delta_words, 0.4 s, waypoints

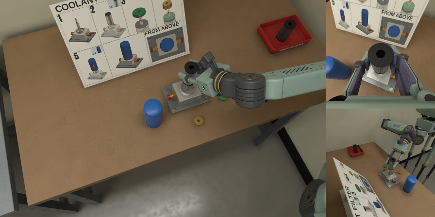R 91 723 434, -50 63 59, 76 -1 65, 39. Base. Camera 883, 1 92 39, 100 -1 0

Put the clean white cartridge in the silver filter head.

R right 1 down 53 cw 1 close 38 B499500500
